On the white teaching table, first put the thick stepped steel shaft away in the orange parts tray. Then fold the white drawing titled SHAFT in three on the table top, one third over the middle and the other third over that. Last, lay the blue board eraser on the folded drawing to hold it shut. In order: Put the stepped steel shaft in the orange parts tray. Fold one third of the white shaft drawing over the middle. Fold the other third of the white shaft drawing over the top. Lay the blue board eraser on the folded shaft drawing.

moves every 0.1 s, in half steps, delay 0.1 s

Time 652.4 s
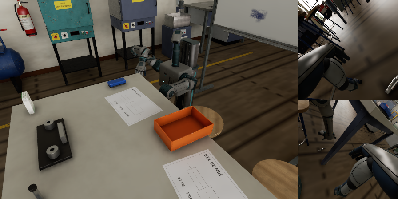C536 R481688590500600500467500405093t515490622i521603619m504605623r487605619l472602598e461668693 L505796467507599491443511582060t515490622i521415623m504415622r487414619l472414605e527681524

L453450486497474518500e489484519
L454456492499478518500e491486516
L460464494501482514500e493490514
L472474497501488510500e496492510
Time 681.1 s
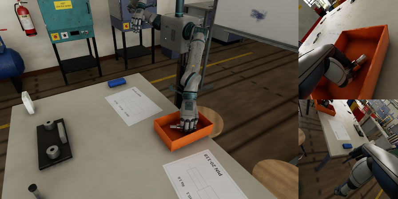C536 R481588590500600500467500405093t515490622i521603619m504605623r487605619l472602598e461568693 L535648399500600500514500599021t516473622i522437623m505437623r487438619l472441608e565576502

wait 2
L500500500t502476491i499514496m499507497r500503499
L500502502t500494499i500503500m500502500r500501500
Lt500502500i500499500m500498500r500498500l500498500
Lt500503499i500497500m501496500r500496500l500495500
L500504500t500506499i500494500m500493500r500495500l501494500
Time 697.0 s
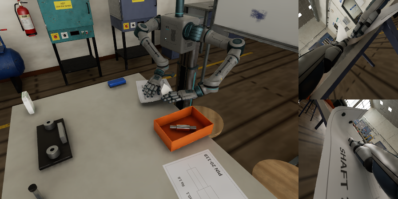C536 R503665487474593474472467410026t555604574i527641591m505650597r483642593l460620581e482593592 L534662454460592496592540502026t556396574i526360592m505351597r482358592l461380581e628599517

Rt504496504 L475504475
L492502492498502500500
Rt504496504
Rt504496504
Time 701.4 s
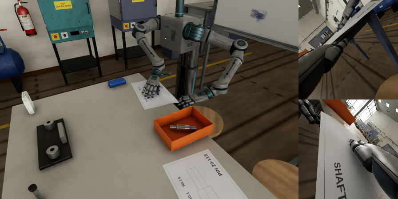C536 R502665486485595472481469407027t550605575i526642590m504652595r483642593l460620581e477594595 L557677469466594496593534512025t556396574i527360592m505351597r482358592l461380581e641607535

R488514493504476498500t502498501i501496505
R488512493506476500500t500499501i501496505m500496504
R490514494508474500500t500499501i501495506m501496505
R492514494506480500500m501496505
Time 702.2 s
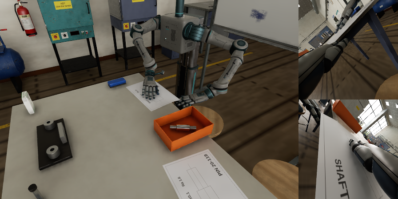C536 R499665483492594468504468405027t550604575i526641591m504651596r483642593l460620581e473596598 L557677469467594496593534512025t556396574i527360592m505351597r482358592l461380581e641607535

Ri502495506
R502506502t500501500i502495506m502495506e504496496
R504494504i502494507
R506490506508510500500t502501499
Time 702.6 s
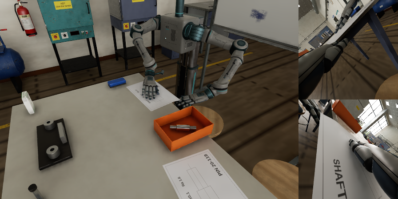C536 R499664484492595469504469405026t551604575i527640592m505649597r483642593l460620581e473596598 L557677469467594496593534512025t556396574i527360592m505351597r482358592l461380581e641607535

R509494510506524500500t504500499
R513498513504532500500i500497503
R515498513504534498500t502499500i499498501m499499501
R513502511504532500500t501499500i499499500m499500500
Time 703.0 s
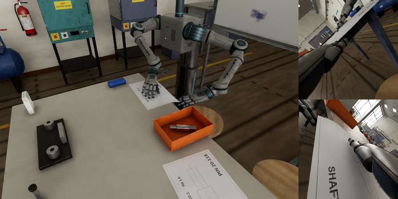C536 R501663486488595473487471405023t555604574i528637596m506647601r483642593l460620581e474593597 L557677469467594496593534512025t556396574i527360592m505351597r482358592l461380581e641607534

R512506509504530500500i499500499m499501499
R510512506502522500500t501500500i499500499m499501499
R504520504502510500500m498501499
R500522502i499498502
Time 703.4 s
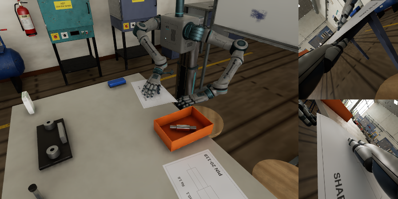C536 R504664488483596476469472409026t556604574i527639592m506650597r483642593l460620581e479591593 L557677469467594496593534512025t556396574i527360592m505351597r482358592l461380581e641607534

Rm498498502
hold
Rt501500500i500495507m498496504
Rm499496505
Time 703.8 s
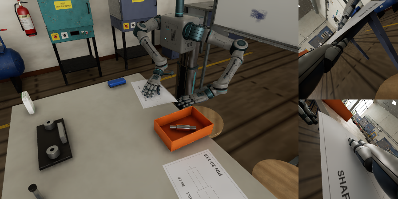C536 R504665488483595475469471409028t556604574i526641590m504652594r483642593l460620581e480592593 L557677469467594496593534512025t556396574i527360592m505351597r482358592l461380581e641607534

Ri501495507m499495505
Rt498500501m500495506
Rt499500500i501494507
Ri501494508m500495507
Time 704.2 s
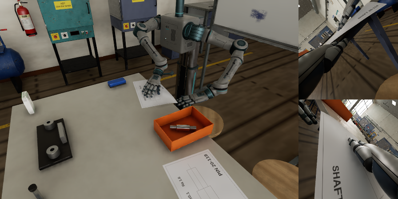C536 R504665488483595475469471410028t556604574i526642590m504651595r483642593l460620581e480592593 L557677469466594496593534512025t556396574i527360592m505351597r482358592l461380581e641607534

Rm500494507
Ri501493508
Ri502494507m500494507
hold
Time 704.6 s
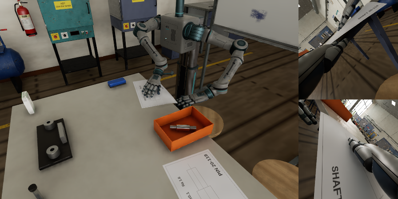C536 R504665488483595475469470410027t556604574i526641591m504651596r483642593l460620581e480592593 L557677469466594496593534512025t556396574i527360592m505351597r482358592l461380581e641607534

Ri501493508m501494507
hold
Rm500493507
Ri501492508m500493507
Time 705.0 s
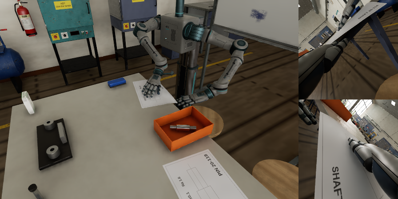C536 R503665488482595475469470410027t556604574i527641591m504650596r483642593l460620581e480592593 L557677469466594496593534512025t556396574i527360592m505351597r482358592l461380581e641607534

hold
Rm500493508
hold
hold
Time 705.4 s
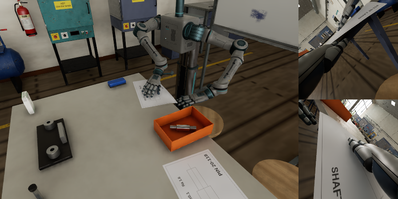C536 R503665488482595475469470410027t556604574i527640592m504650596r483642593l460620581e480592593 L557677469466594496593534512025t556396574i527360592m505351597r482358592l461380581e641607534

Ri501493508
hold
R498514498508492498500
R496514494508482498500e488518507
R497514490508478498500e485518511
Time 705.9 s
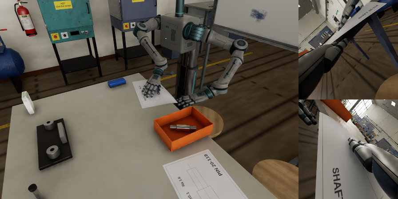C536 R503665487483595474471470409026t556604574i526640592m504650597r483642593l460620581e479592593 L557677469466594496593534512025t556396574i527360592m505351597r482358592l461380581e641607534

R495514488508478498500 L498502498
R497514488508476498500i502493508
R497514490508478496500m502494507
R498514494508486496500
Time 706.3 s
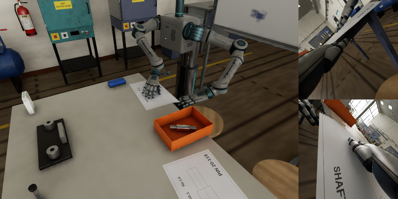C536 R502664485486595472486470406026t556604574i526640592m503649597r483642593l460620581e476595595 L557677469467594496593534512025t556396574i527360592m505351597r482358592l461380581e641607535

R500512498i503493508
R502502500
R502490500i502494506
R502478500i502494505m501496504
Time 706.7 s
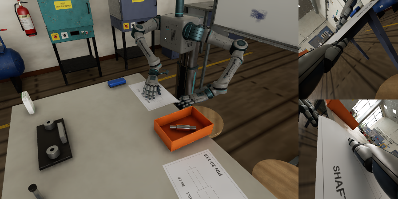C536 R502664484489595472490471405025t556604574i527638595m504648599r483642593l460620581e475595596 L557677469467594496593534512025t556396574i527360592m505351597r482358592l461380581e641607535

R502468502
R500472502502498500500i500503497m500503497
Ri498506494m499505494
Ri498506494
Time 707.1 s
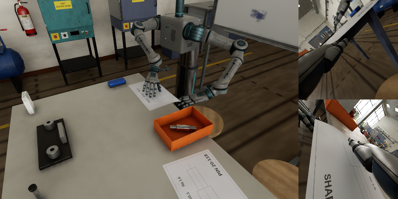C536 R502658484489596474491473404021t556604574i529634599m505645603r483642593l460620581e475590596 L557677469467594496593534512025t556396574i527360592m505351597r482358592l461380581e641607535

Rm499503497
Ri500502498
R504504504500512502500i500501499
R510508508498524502500
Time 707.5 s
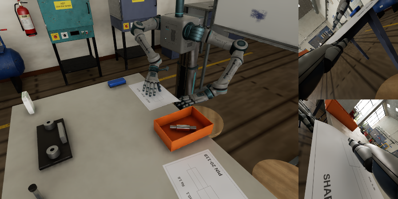C536 R502658484489596474491473404026t556604574i527640593m504650597r483642593l460620581e475590596 L557678469467594496593534512025t556396574i527360592m505351597r482358592l461380581e641607535

R513510511496528502500m500501499
R511510513498528500500m500500499
R511510513498528500500m501500500
R511510513498528502500m500499500
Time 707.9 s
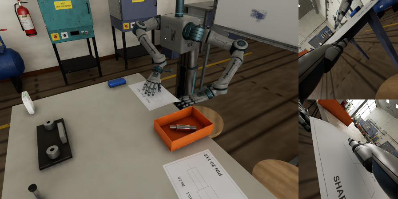C536 R504660487484596475473472408027t556604574i527640592m504650597r483642593l460620581e479589593 L557678469467594496593534512025t556396574i527360592m505351597r482358592l461380581e641607535

R510506506498518502500e519504489
hold
hold
Rm500500501
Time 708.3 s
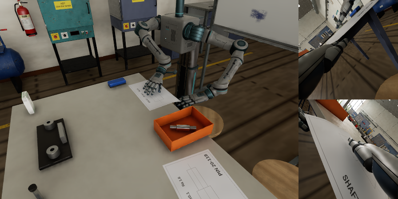C536 R506661488480595476461470413026t556604574i527640592m504649597r483642593l460620581e483589591 L557678468467594496593534512025t556396574i527360592m505351597r482358592l461380581e641607535

hold
R500504500m500501500
R500508500
R500510500
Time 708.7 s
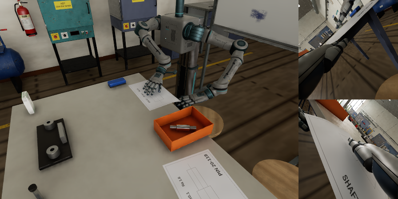C536 R506662488480595476461470413026t556604574i527640592m504650597r483642593l460620581e483590591 L557678469467594496593534512025t556396574i527360592m505351597r482358592l461380581e641607535

R500510500
R500510500
R500510500
R500510500
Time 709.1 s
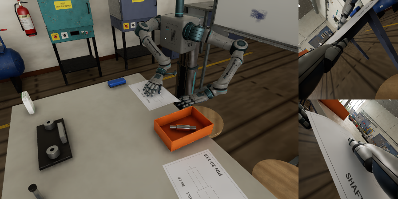C536 R506664488480595476461470413027t556604574i527640592m504650597r483642593l460620581e483591591 L557678469467594496593534512025t556396574i527360592m505351597r482358592l461380581e641607535

R500510500e496514502
R500510500502500500500e494520506
R498512500m500499501e498522500
R498514500i500498503e498516502
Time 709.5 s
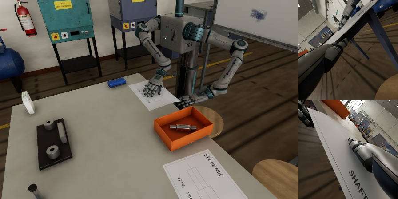C536 R506665488480595476461470413028t556604574i527642590m504651595r483642593l460620581e483593591 L557677469467594496593534512025t556396574i527360592m505351597r482358592l461380581e641607535

R500500500500500500500t500500501i500497503m501497503e500494500
R500498500502500500500i500496504e504490496
Ri500497504m501497503e502500498
Ri500497503m500498502
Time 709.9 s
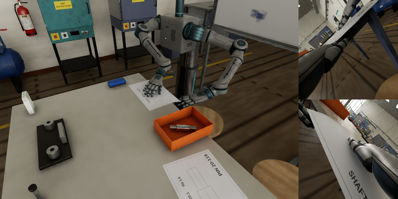C536 R506665488479595475461469413027t556604574i527641591m504650596r483642593l460620581e483593591 L557678469467594496593534512025t556396574i527360592m505351597r482358592l461380581e641607534

Rt501500500
Ri500497503
hold
Rm501499502
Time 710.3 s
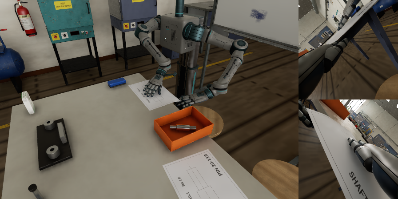C536 R506665488479595475461469413027t557604574i527640591m504650596r483642593l460620581e483594591 L557677469467594496593534512025t556396574i527360592m505351597r482358592l461380581e641607535

Rt499500500i501497504 L498500498
R500506502504500498500 L484498491500506500500
Rm500498502 L471498485500510502500
R498510500m500498503 L477500485500508500500
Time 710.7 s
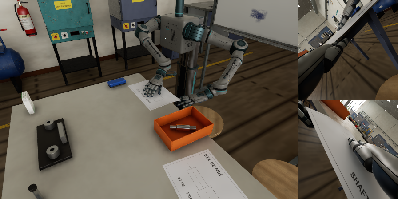C536 R506665488479595476461469413027t556604574i527641591m505650596r483642593l460620581e483594591 L556677468466594496594534510025t556396574i527360592m505351597r482358592l461380581e640607533

hold
R500510502i500496505m500497504
hold
Ri500495506
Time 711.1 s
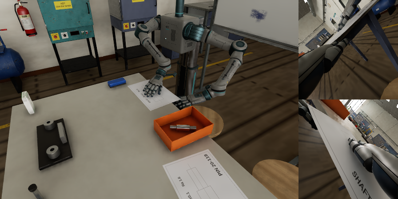C536 R506665488479595475461469413028t555604574i527641591m505651595r483642593l460620581e483594591 L553677466466594497594534507025t556396574i527360592m505351597r482358592l461380581e638607529

R500508500
Rm500496505 L500498500
Ri500494507 L498476500500498500500
Rm499495505 L494452502500496502500
Rm500496504 L492440502
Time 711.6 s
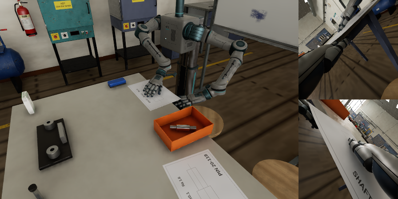C536 R506665488479595475461468413027t555604574i527641591m505651596r483642593l460620581e483594591 L553675466466594497594534507025t556396574i527360592m505351597r482358592l461380581e638606530

Rm500495505 L492440500500498500500
Ri500494507 L485460485500510500500
L477480471498524500500
Rm500496505 L472494463496530500500
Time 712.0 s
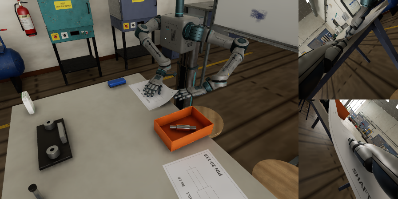C536 R506665488479595475461468413027t556604574i527641592m504650596r483642593l460620581e483594591 L550663466465594497594535506025t556396574i527360592m505351597r482358592l461380581e639603531

L474498463496530500500
L483498475498520500500
Ri501494506m501496505 L493500490
Ri501495506
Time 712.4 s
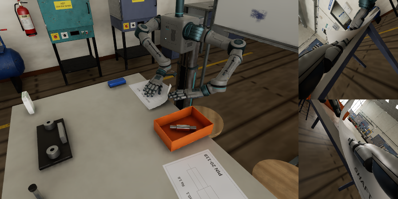C536 R506665488479594474461468413027t556604574i526640592m504650597r483642593l460620581e483594591 L545662459465594502593535486025t556396574i527360592m505351597r482358592l460380581e630601519

Ri501494506 L500500498500500500500
hold
Ri501495505 L498502498
Ri501494506
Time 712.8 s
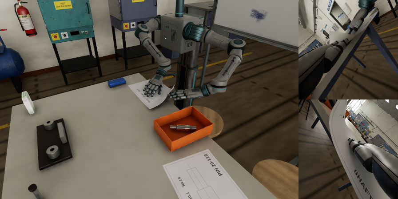C536 R506665488479594474461468414026t556604574i526640592m504650597r483642593l460620581e483594591 L545661459465594502593535486025t556396574i527360592m505351597r482358592l460380581e630601519

hold
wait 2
L483504487498500500500
L467508476498498500500
L459508472498498500500
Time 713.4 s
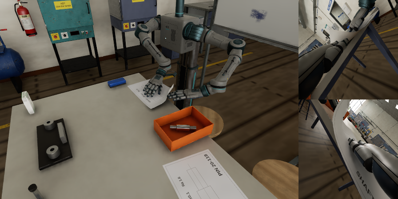C536 R506665488479594475461468414026t556604574i527640592m504650597r483642593l460620581e483594591 L544662458465594501593535486025t556396574i527360592m505351597r482358592l460380581e628600517

Ri501495506 L457508472498498502500m499500500
Rm500495504 L457506474500496504500
L457506476502496506500
Rt500500501i501495506m502496504 L455506478502496508500m498500501
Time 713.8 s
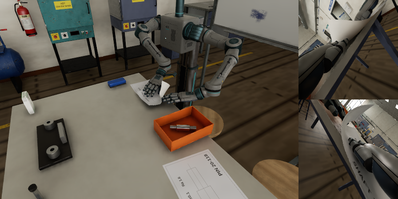C536 R505665488479594475461468414026t556604573i527640592m503649597r483642593l460620581e483594591 L535663452464593500592536487026t556396574i527360592m506350596r482358592l460380581e620597511

Rm503496505 L459504480502496508500
Rm504497504 L473504487502496504500m497501501
Rt499499502 Li498500500m497501501
Rt501499502m505497504 Lm500501500
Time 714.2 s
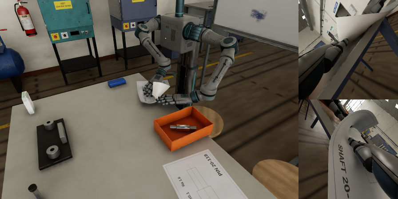C536 R505665488479594475460468414025t556605573i527640593m502649598r483642593l460620581e483594591 L527663449458591500590542489026t556396574i529360592m504350597r482358592l460380581e612594506

Rt500499502 Li496499500m501500500
Rt500499502m505497504
Rt500499502
Li496500500
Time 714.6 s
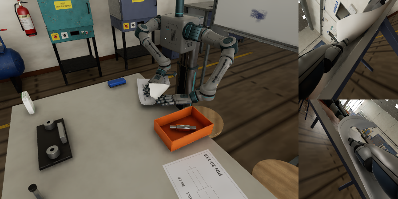C536 R505665488479594475460468414026t556604574i527640593m504649597r483642593l460620581e483594591 L527663449458591500590541489026t556396574i528360593m504351597r482358592l460380581e612594506

Rt501498502i501495505 Li496499499
Rm503497503
Rt500499502m502497503
Rt499499502 Li497499498
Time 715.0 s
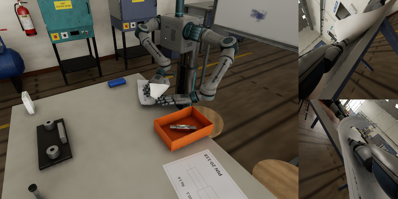C536 R505665488479594475460468414026t556604574i527640592m505650597r483642593l460620581e483594591 L527663449458591500590541489026t556396574i527360593m504351597r482358592l460380581e612594506

Li497498498
hold
Li497498497
Ri501496505
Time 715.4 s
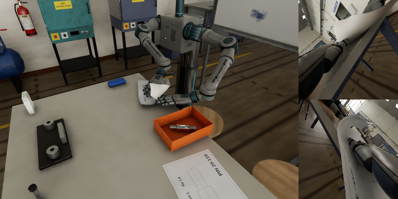C536 R505665488479595475460468414026t556604574i527640592m505650597r483642593l460620581e483594591 L527663449458591500590541489026t556396574i527360592m504351597r482358592l460380581e612594506

hold
Rm501497504
hold
Rt499499502
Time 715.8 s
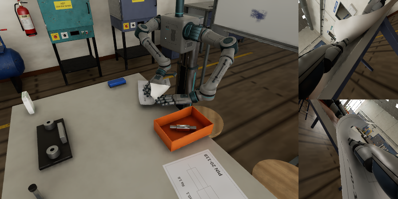C536 R505665488479595475460468414027t556604574i527640592m505650597r483642593l460620581e483594591 L527663449459591500590541489026t556396574i527359591m504351597r482358592l460380581e612594506

hold
Li497500498
hold
Ri501495505 Li497501499
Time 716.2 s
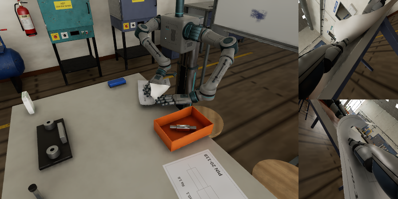C536 R505665488479595475461468414027t555604574i527640592m505650597r483642593l460620581e483594591 L527663449459591500590541489026t556396574i527359591m504351597r482358592l460380581e612594506

Rt499499502 Li497501500
Rm501497503 Li497499500
hold
Rm501496503 Li497499500
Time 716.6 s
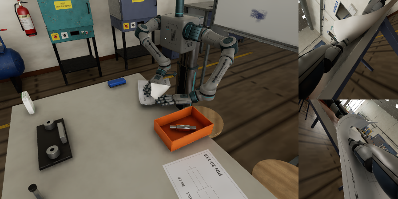C536 R505665488479595475461468414027t555604574i527640592m505650597r483642593l460620581e483594591 L527663449458591500590541489025t556396574i526361592m504351597r482358592l460380581e612594506

Li497500501
Rm501497503 Li497500500
Rm501496504 Li498500500
Rt497500501m501497504
